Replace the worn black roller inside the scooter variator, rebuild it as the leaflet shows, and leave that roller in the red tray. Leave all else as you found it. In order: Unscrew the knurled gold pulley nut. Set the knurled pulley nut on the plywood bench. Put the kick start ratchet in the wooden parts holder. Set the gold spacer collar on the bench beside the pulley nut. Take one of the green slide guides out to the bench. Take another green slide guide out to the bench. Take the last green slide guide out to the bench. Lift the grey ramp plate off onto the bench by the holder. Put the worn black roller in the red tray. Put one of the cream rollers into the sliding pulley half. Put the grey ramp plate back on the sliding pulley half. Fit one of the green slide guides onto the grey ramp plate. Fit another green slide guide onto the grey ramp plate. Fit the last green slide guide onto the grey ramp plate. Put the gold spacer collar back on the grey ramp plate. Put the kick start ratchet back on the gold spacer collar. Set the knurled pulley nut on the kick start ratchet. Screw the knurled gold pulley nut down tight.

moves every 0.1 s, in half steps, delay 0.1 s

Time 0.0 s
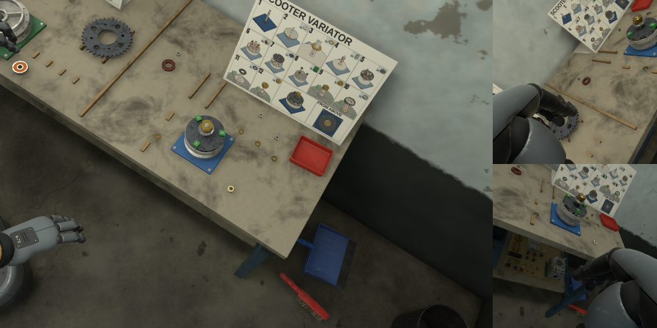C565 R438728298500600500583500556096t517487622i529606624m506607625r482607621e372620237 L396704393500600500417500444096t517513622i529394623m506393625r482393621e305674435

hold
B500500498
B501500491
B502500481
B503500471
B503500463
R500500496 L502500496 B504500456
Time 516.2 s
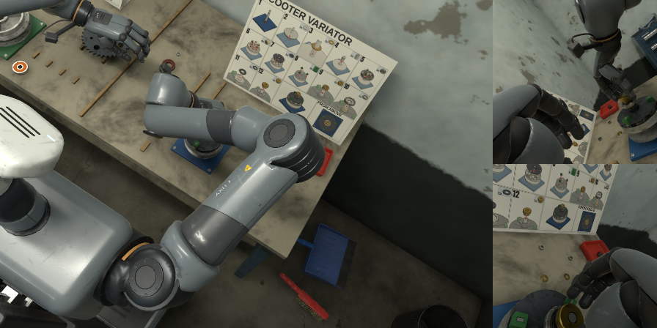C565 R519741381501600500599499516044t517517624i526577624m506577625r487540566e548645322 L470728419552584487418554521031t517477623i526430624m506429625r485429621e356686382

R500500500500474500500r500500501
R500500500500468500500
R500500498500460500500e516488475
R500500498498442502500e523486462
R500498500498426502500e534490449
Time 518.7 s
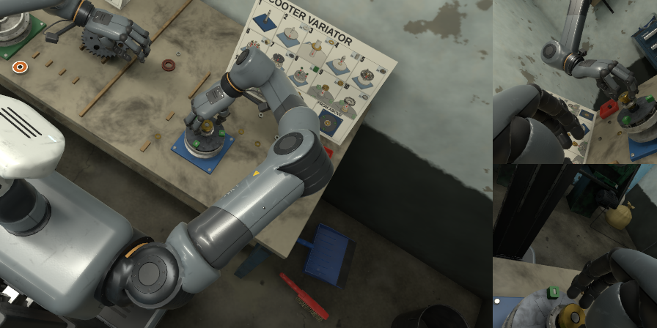C565 R520742381501600500413501451044t517517624i526577624m506577625r487540567e554653320 L470728419552584487418554521031t517477623i526430624m506429625r485429621e356686382

R496498502498430500500
R498498502500446500500
R500500502500466500500
R500500500500484500500
hold
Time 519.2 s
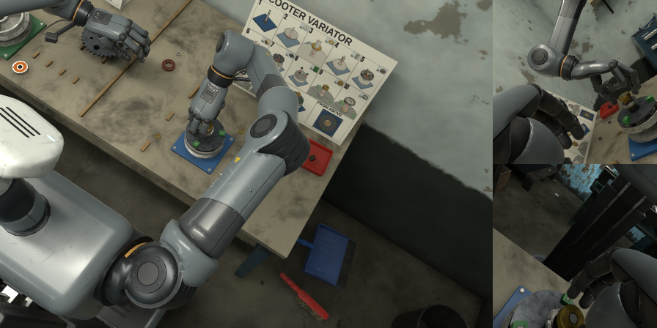C565 R520741381500600500448500415044t517517624i526577624m506577625r487540567e545656329 L470728419552584487418554521031t517477623i526430624m506429625r485429621e356686382

hold
Rt500502500i500498500m500497500
Rt500505500i500496500m500495500
Ri500496500m500495500
Rt500505500i500496500m500495500
Rt500504500i500496500m500495500
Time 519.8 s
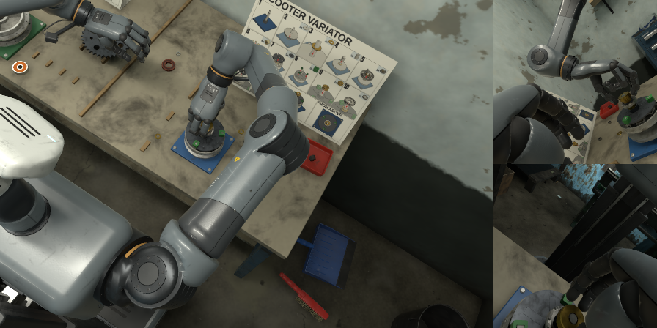C565 R520741381500600500448500414035t517521624i526573624m506572625r487540567e545656329 L470728419552584487418554521031t517477623i526430624m506429625r485429621e356686382

Rt500504500i500496500m500494500
Rt500504500i500496500m500494500
Rt500499500i500496500m500494500
Ri500496501m500500499
R500500500500508500500i500496500
R500500502500516500500i500495500
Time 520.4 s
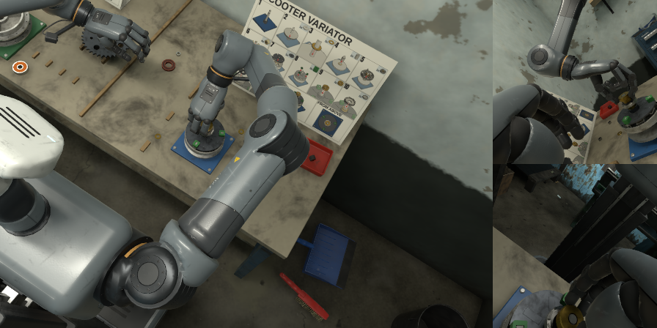C565 R520741381500600500448500414028t517522624i525567625m506566625r487540567e545656329 L470728419552584487418554521031t517477623i526430624m506429625r485429621e356686382

R500500502500526500500t501511498i500495498m500493498r500500499
R500500500500534500500t502521495i499490497m500488497r500500497
R500500502502540500500t503530490i499485495m500484494e518490481
R500500502502544500500r500500497
R500500500500546500500t502522493i499489496m500488495r500500497
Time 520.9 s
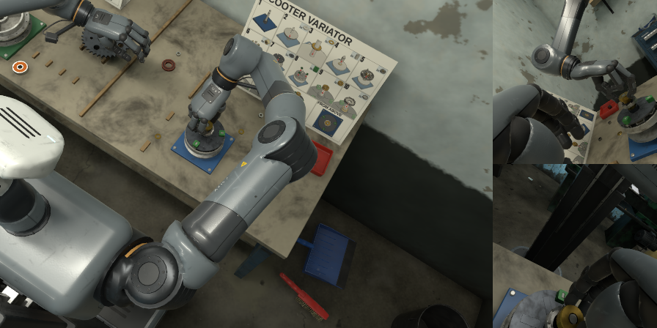C565 R520741381501600500428500430023t517525623i525565625m506565624r487540564e548655326 L470728419552584487418554521031t517477623i526430624m506429625r485429621e356686382

R500500500500546500500t502525492i499487496m500487495r500500497
R500500502500544500500t502520494i499489497m500489496r500500497
R500500502502544500500r500500497
R502500500502546500500t502522493m500488495
R502500500500546500500t502525492i499487496m500487495r500501498
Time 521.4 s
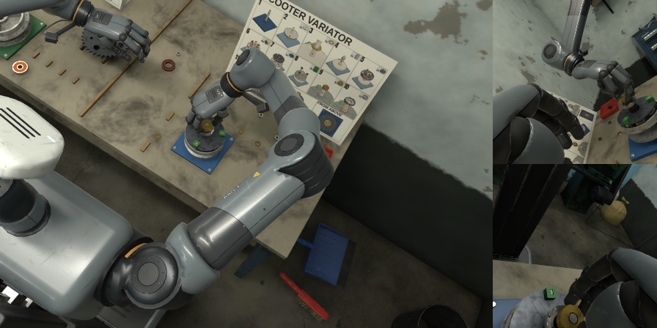C565 R520741381501600500406501466023t517525623i525566625m506565624r487540560e555653318 L470728419552584487418554521031t517477623i526430624m506429625r485429621e356686382

R502500500500544500500t502522493i499488496m500488495r500501498
R502500500500544500500t502521494i499489497
R502500500502546500500t502523493i499488496m500487495r500501499
R502500500502546500500t503526491i499486495m500486494
R502500500500544500500t503529490i499485495m500484493r500501499e508480473
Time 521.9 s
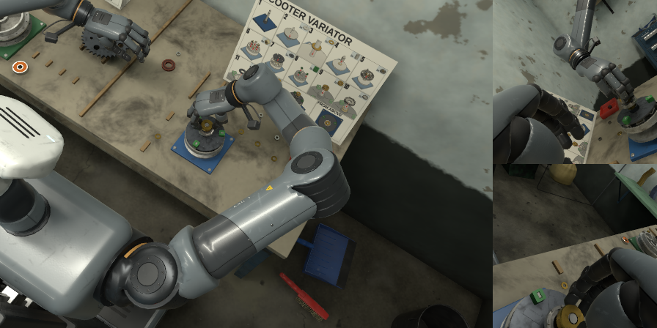C565 R520741381500600500400501509023t517525623i525566625m506565624r487542557e560651309 L470728419552584487418554521031t517477623i526430624m506429625r485429621e356686382

R502500500500544500500e510486473
R502500500500546498500e515496467
R502500500500546500500e511494469
R502500500502544500500
R502500500502544498500
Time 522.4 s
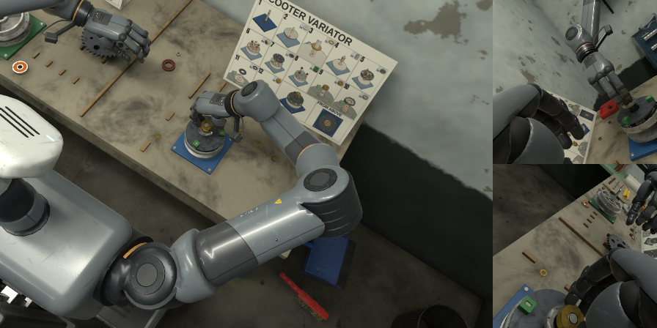C565 R520741381500600499413501549023t517525623i525565624m506565624r486543556e563648301 L470728419552584487418554521031t517477623i526430624m506429625r485429621e356686382

R502500500500544498500
R502500500500546500500
R502500500500546500500
R502500500500544500500t503526491i499487496m500486494
R502500500500544500500t503529490i499485495m500485493
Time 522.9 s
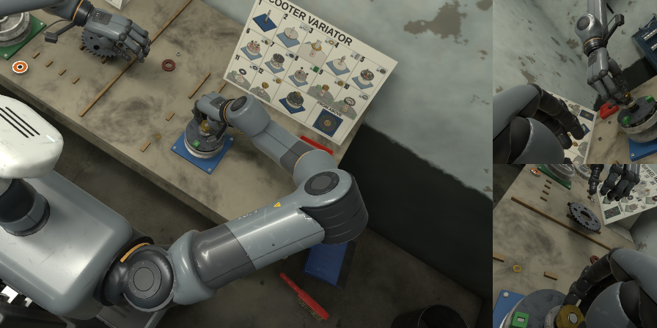C565 R520741381500600500441500581023t517525623i525565624m506565624r486543556e561641298 L470728419552584487418554521031t517477623i526430624m506429625r485429621e356686382

R500498500500544500500
R500498502502542500500t502523493i499488497m500487495e475468510
R502500500500540498500t502520494i499490497m500489495e483480507
R502500498498542498500t502522493i499490497m500488495e485484509
R502500498500544498500t502520494m500489496e489490509
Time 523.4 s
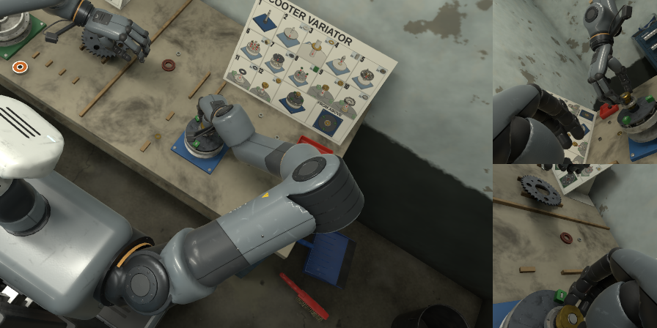C565 R520741381500600500478500598023t517525623i525565625m506565624r486543556e555633300 L470728419552584487418554521031t517477623i526430624m506429625r485429621e356686382

R502500500502544498500t502523493i499488496m500487495e497500508
R502500500500544500500t502520494i499489497m500489495e504510506
R502498498500544500500i499490497e509518509
R500498498500544498500e511524509
R500500500500546498500t502522494i499489497m500488495e513530513
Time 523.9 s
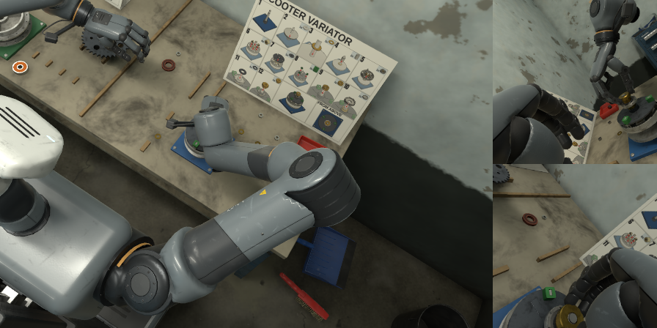C565 R520741381500600500520500598023t517525623i525566625m506565624r486543556e555634302 L470728419552584487418554521031t517477623i526430624m506429625r485429621e356686382

R500498498500546500500t501520495m500489496e509528517
R500498498500544500500t502522494m500488496
R500500498500544498500t501520494m500489495
R500500498500544498500t502523492i499488496m500487494
R500500498500544500500t501520494i499489497m500488495
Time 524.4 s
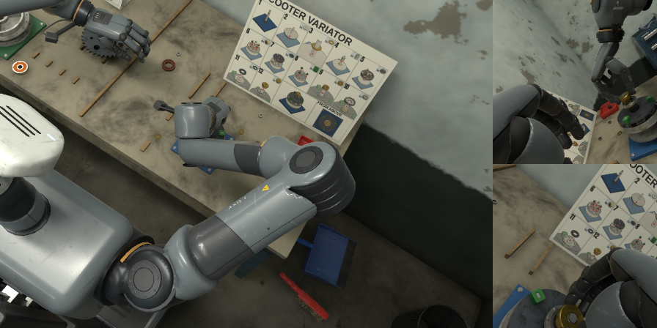C565 R520741381500600500559500581023t517525623i525566625m506565625r486543556e555639308 L470728419552584487418554521031t517477623i526430624m506429625r485429621e356686382

R500500498500546500500e473498534
R500500498500546500500t501521494e471496534
R500498498500544498500t502525492i499487496m500487494
R500500498500544498500t501520494i499489497m500489495
R500500498500544500500
